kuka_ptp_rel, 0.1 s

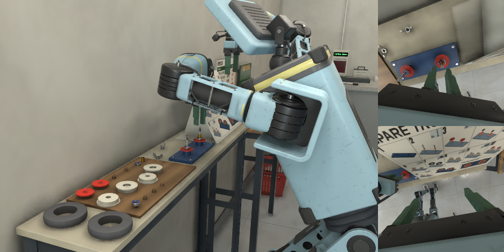R joints 17 129 44 113 -44 97 -135, 365 -301 285, 0 0 -100, 0 -100 0, 110. L joints 131 -1 -88 88 -78 92 -120, 425 -92 101, 0 0 -100, -50 -87 0, 22. Torso joints 379. Base. Camera -41 1190 421, 36 -90 -24, -93 -38 2

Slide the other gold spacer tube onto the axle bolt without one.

R: PTP_REL {A1 0.06, A2 -0.07, A3 -0.01, A4 0.04, A5 -0.01, A6 0.03, A7 0.00}
L: PTP_REL {A1 0.42, A2 1.38, A3 -0.14, A4 1.06, A5 0.01, A6 0.13, A7 2.93}
